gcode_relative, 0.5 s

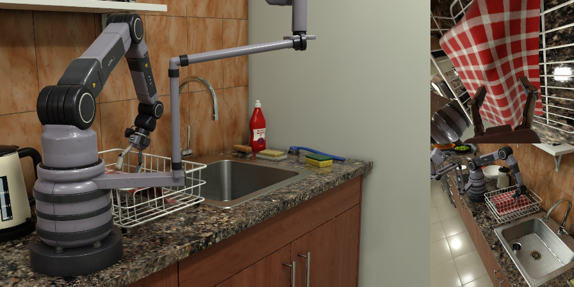R 379 -88 1017, -35 36 -87, 62 -61 -50, 65. Camera -1107 -223 1381, 98 -8 -19, -9 -100 -2

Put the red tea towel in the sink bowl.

G91 G1 X-5.9 Y5.4 Z-14.5
